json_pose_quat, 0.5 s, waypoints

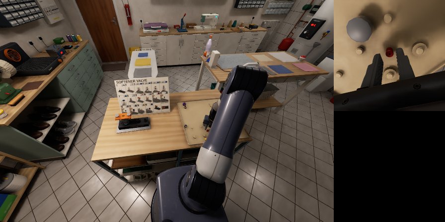R 418 -232 36, -1 0 -100, -51 -86 0, 25. Base. Head -8 49. Camera 19 141 754, 65 -10 -75, -15 -99 0
{"arm": {"position": [0.418, -0.232, 0.036], "rotation": [0.000, 0.964, -0.264, -0.005], "gripper": 0.025}, "base": [0.000, 0.000, 0.000], "head": [-0.146, 0.850]}

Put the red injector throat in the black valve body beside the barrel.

{"arm": {"position": [0.418, -0.232, 0.024], "rotation": [0.000, 0.965, -0.264, -0.004]}, "head": [-0.148, 0.850]}
